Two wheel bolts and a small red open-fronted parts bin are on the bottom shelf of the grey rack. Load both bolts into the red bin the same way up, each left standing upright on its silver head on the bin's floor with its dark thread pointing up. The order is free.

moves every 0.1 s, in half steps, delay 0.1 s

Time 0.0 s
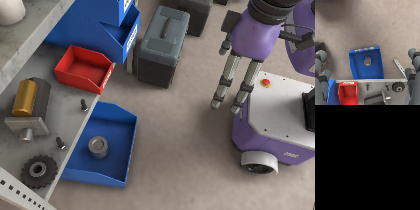C556 R546589324500600500476500403126t518426647i518574647m482574647r482426647e588468366

hold
R500502500
R500510500e500510500
R500520500e502522501
R500528500e502530501
R500536500e500536500
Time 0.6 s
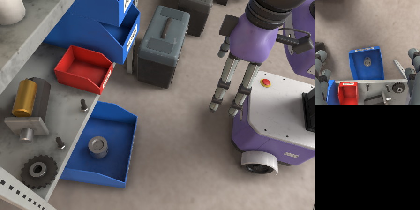C556 R546591324500600500476500403126t518426647i518574647m482574647r482426647e588471366

R500546500e497542498
R502550501e495544497
R500544500e498540499
R500540500e498540499
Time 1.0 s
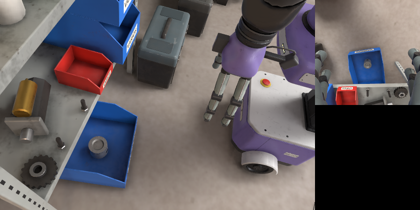C556 R546602324500600500476500403126t518426647i518574647m482574647r482426647e587480365

R500536500e502538501
R500538500e502540501
R500540500e500540500
R500538500e500538500
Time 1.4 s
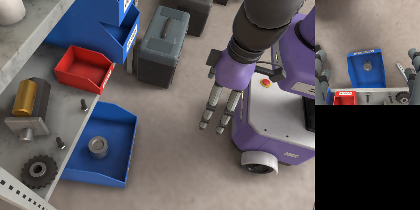C556 R546611324500600500476500403126t518426647i518574647m482574647r482426647e587489365

R500534500e502536501
R500538500e500538500
R500538500e500538500
R502536501e502538501
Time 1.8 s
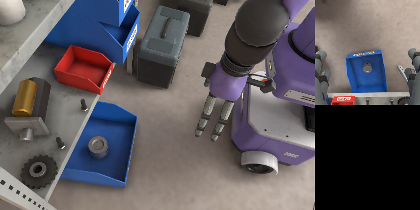C556 R546618324500600500476500403126t518426647i518574647m482574647r482426647e587497365

R500536500e502538501
R500540500e500540500
R500540500e500540500
R500538500e500540500
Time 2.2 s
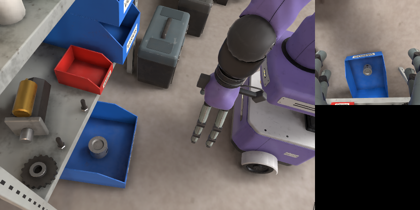C556 R546628324500600500476500403126t518426647i518574647m482574647r482426647e587506365

R500538500e500540500
R500540500e500540500
R500540500e500540500
R500538500e500540500
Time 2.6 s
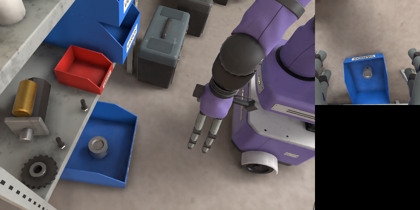C556 R546637324500600500476500403126t518426647i518574647m482574647r482426647e587515365

R500536500e502538501
R500530500e505536503
R500520500e507526505
hold
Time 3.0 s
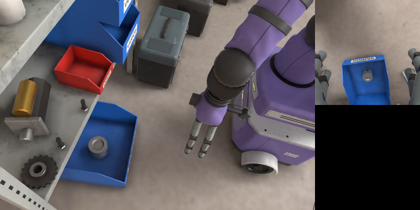C556 R546645324500600500476500403126t518426647i518574647m482574647r482426647e587524366

hold
hold
hold
hold
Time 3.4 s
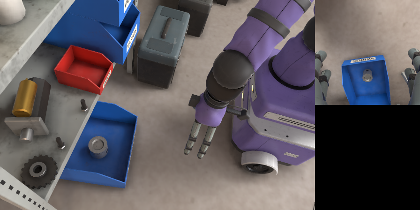C556 R546646324500600500476500403126t518426647i518574647m482574647r482426647e588525366

R481502506501500503500t500503500i500497500m500497500r500503500
R458502512502500508500t500509500i500491500m500491500r500509500
R439500518504500512500t500512500i500488500m500488500r500512500
R425498524505500518500t500510500i500489500m500489500r500511500
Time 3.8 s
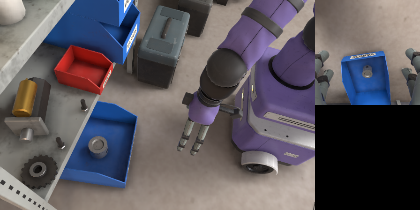C556 R540647325496600501476500403119t518433647i518567647m482567647r482433647e587526366

R414498526506500523500t500507500i500489500m500489500r500511500
R409500527506500526500t500505500i500489500m500489500r500511500
R407500528508502527500t500505500i500489500m500489500r500511500
R407498528508502530500t500506500i500489500m500489500r500511500
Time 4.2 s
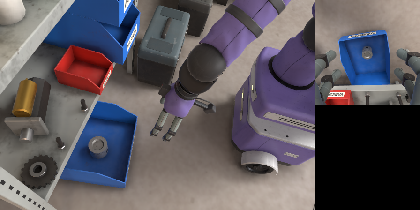C556 R519646331479598505476500403095t518443647i518553647m482553647r482447647e583529364

R406498527509500533500t500507500i500489500m500489500r500511500
R409498527509500533500t500508500i500489500m500489500r500511500
R409500527508500530500t500509500i500489500m500489500r500511500
R407500528508500530500t500509500i500488500m500488500r500512500
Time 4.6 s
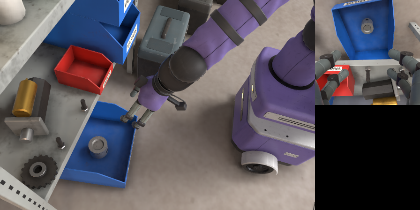C556 R498646337457590511475500403073t518452647i518540647m482540647r482460647e581533358

R410500528508500527500t500509500i500488500m500488500r500512500
R416500522506500523500t500509500i500487500m500487500r500513500
R428500520505500521500t500512499i500489499m500489499r500511499
R439500518503500517500t500512499i500494499m500494499r500506499
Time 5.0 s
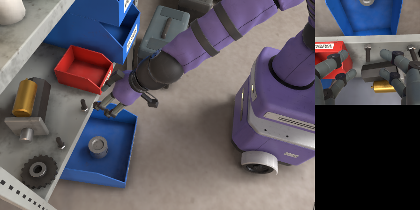C556 R478646343441580515475500403047t518463647i518526647m482526647r482474647e576541350

R451500515502500511500t500512500i500496500m500496500r500504500
R465500512502500508500t500502500i500498500m500498500r500502500
R481500506t500507498i500485496m500485496r500515496
Rt500502500i500499500m500499500r500501500
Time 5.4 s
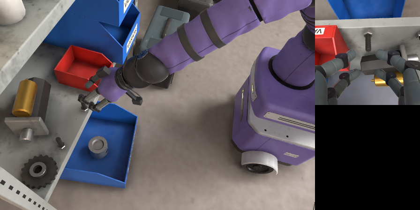C556 R468646345435575516476500403031t518474646i518520647m482520647r482480647e573547346

Rt500504501
Rt500502501
R497502501
R486514503
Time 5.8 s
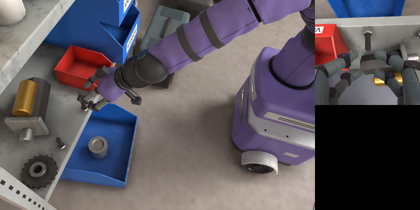C556 R468646346435574516476500403025t518479647i518519646m482519646r482481646e572547346

R474526506t500501500
R470532508
R471532507
R477526506
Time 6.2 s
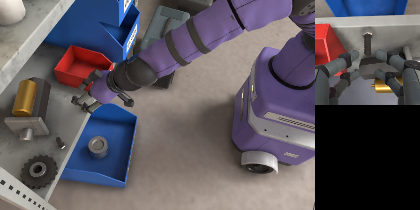C556 R462652347435574516475500403024t518480647i518520647m482520647r482480647e568552347

R483518503
R493508503
hold
hold
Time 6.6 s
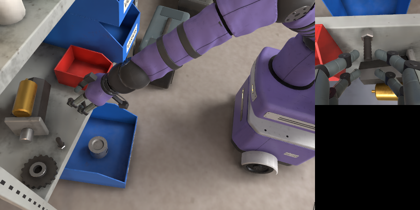C556 R459655348435574516475500403024t518480647i518520647m482520647r482480647e564557347

R500500500
Rt500503500i500497500m500497500r500503500
Rt500505500i500495500m500495500r500505500
R498500499t500505500i500495500m500495500r500505500
Rt500505500i500495500m500495500r500505500
Rt500505500i500495500m500495500r500505500
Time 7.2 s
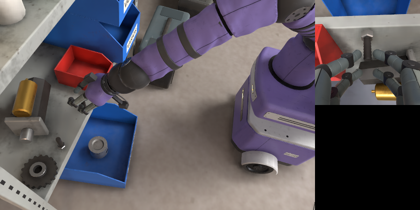C556 R459655347435574516476500403016t518484647i518516647m482516647r482484647e564557347

Rt500505500i500495500m500495500r500505500
Rt500499500i500499500m500495500r500505500
Rt500499499i500500499m500495500r500505500
Rm500495500r500505500
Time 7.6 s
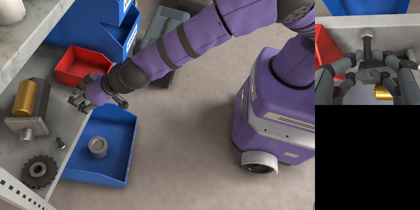C556 R459655347435574516476500403011t518487647i518514648m482510647r482490647e564557347

Rt500503499i500496499m500498499r500502499
Rt500507498i500490497m500494497r500506497
Rt500510497i500486495m500490495r500510495
Rm500490495r500510495
Ri500487495
hold
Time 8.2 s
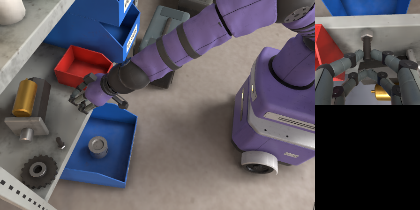C556 R459656347435574516476500403009t518488647i518512647m482506646r482494646e564557347

hold
R500484500
R500466500
R502446504
R510436510
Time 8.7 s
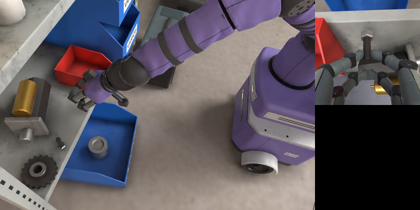C556 R459652347435574516476500403009t518487647i518512647m482506646r482494646e565555349

R528438527
R547452545
R550474564
R542494576
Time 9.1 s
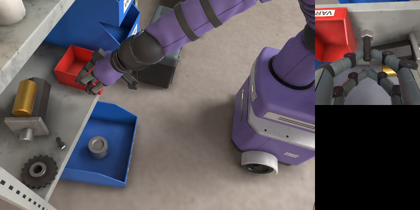C556 R466639355435574516476499403009t518488647i518512647m482506646r482494646e571543354

R512506581
R482508575501498498500
R468510568
R465506554
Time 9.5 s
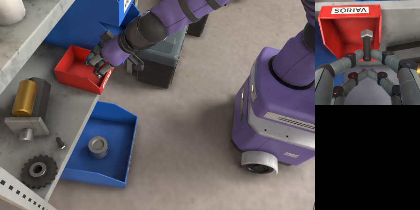C556 R467640372435575516476500403009t518487647i518512647m482506646r482494646e572540360

R472506541
R479504530
R489500516
hold
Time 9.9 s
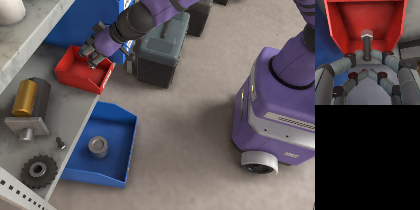C556 R461642381435575516476500403009t518487647i518512647m482506646r482494646e566542369

hold
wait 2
R500500500
R492508502
R481522504
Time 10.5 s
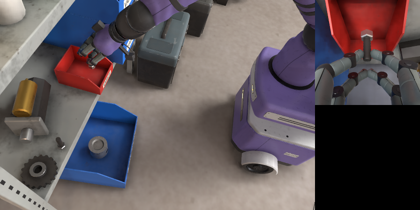C556 R461641381435575516477500403009t518487647i518512647m482506646r482494646e566542370

R477534506
R474536506
R478536507
R488532504
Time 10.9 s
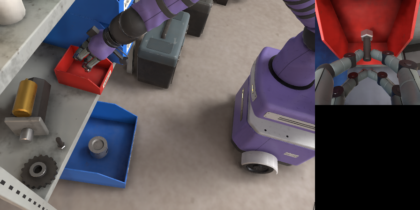C556 R456647382436575516476500403009t518487647i518512647m482506646r482494646e561549371

R493524500
R497516501
R499510502
hold
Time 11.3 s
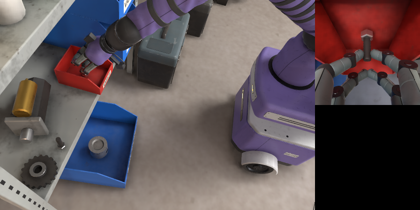C556 R454654382435575516476500403009t518487647i518512647m482506646r482494646e558554369

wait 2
Rt500504498i500494498m500495498r500505498
Rt501500500i500499500m500499500r500501500
Rt500499500i500501500m500501500r500499500
Rt500499500i500502500m500502500r500498500
Rt500498500i500502500m500502500r500498500
Rt500497500i500503500m500503500r500497500
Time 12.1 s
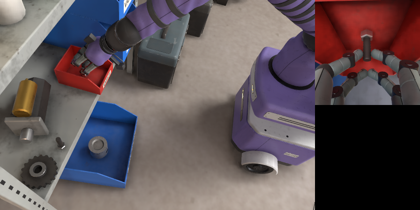C556 R454655382435575516477500403013t519485647i518514647m482508646r482492646e558554369

Rt500493500i500507500m500511500r500489500
Rt500496499i500505499
hold
Ri500501500m500504501r500496501
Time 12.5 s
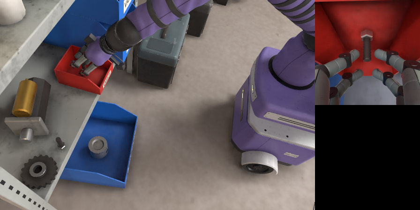C556 R454655382435575516477500403024t519480646i518520647m482517646r482483646e558554369

R504494498
R511482498
R518466488m500501500r500499500
R524454475
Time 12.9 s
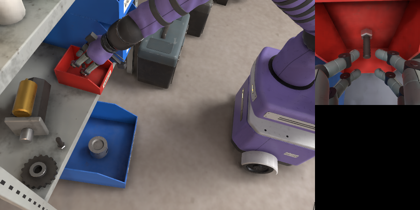C556 R455652382435575516476500403024t519480646i518520647m482520647r482480647e559552368

R521454452
R515462425
R507474405502502501500
R501484396501506503500
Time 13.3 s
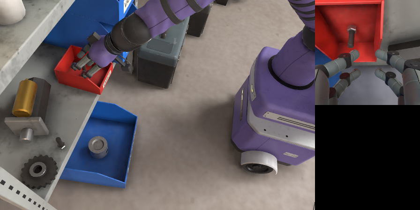C556 R459644372435575516476500403024t519480646i518520647m482520647r482480647e565545364

R499492392501510506500
R497496398504514508500
R494504401504518508500
R493508405503520509500
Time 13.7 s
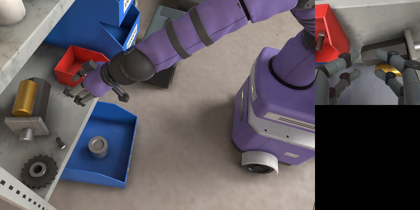C556 R460642347434572521470500405024t519480646i518520647m482520647r482480647e569550348

R496514404505520511500
R497518403505518511500
R498518408503514509500
R497514420503510507500
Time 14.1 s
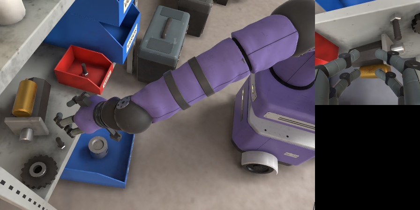C556 R459645324433566535454500411024t519480646i518520647m482520647r482480647e569564333

R498512436502506504500
R499510453502504504500
R499504470501504503500
R499502487
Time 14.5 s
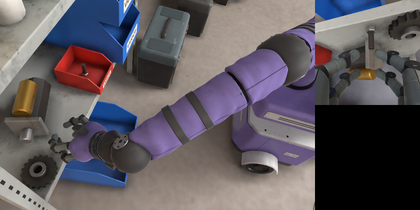C556 R459647311433563539450500414024t519480646i518520647m482520647r482480647e568578327

hold
hold
hold
hold
hold
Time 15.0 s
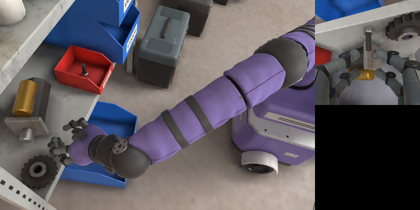C556 R459648311433563539449500414024t519480646i518520647m482520647r482480647e568580326

R498496503
hold
hold
hold
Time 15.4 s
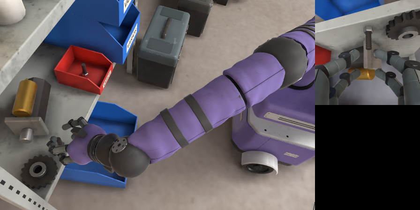C556 R458647311433563539449500414024t519480646i518520647m482520647r482480647e567580327

R487512508
R474524513
R467530516
R467528516
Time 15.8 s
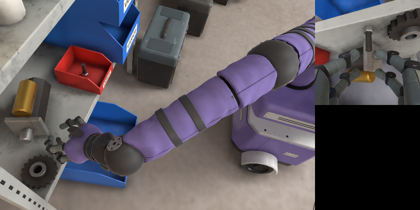C556 R455650313433563540449500414024t519480646i518520647m482520647r482480647e565584328

R477522516
R486514510
R492506504
hold
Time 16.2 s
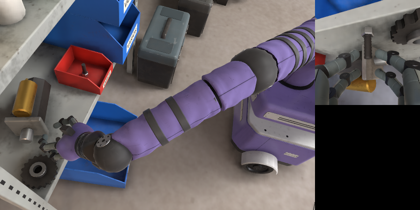C556 R450654315433563539449500414024t519480646i518520647m482520647r482480647e561592331

R498498499
hold
hold
hold
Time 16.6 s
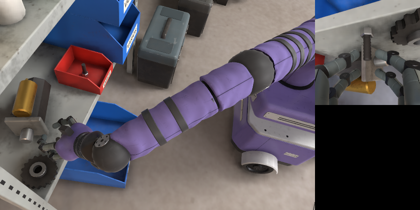C556 R449655315433563539449500414024t519480646i518520647m482520647r482480647e560593331

hold
R501500498
R503500492
R504500491
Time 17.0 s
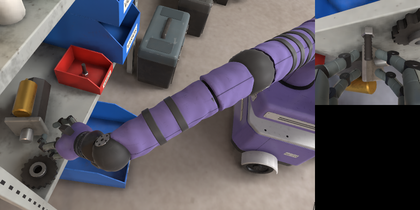C556 R449655316433563539449500414024t519480646i518520647m482520647r482480647e560593331

R502500494
hold
hold
hold
R499498504
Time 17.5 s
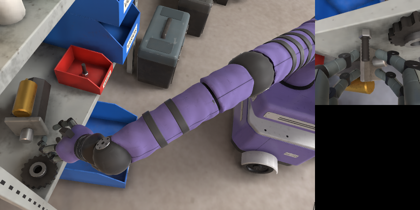C556 R450655314433563539449500414024t519480646i518520647m482520647r482480647e560594331

hold
hold
R500500500
hold
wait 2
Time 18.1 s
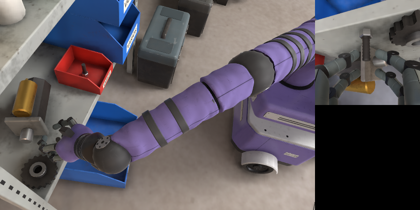C556 R449655315433563539449500414024t519480646i518520647m482520647r482480647e560594331

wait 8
R499500502
R498500503
R499498504
hold
R502498497
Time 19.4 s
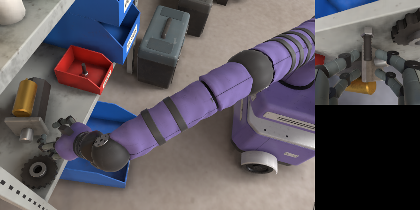C556 R449655316433563539449500414024t519480646i518520647m482520647r482480647e560594331

hold
R499500502
R497500505
R497500505
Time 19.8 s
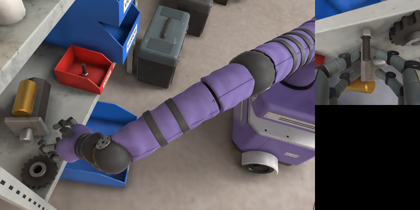C556 R449655315433563539449500414024t519480646i518520647m482520647r482480647e561594331

R499498502
hold
hold
hold
R502498497
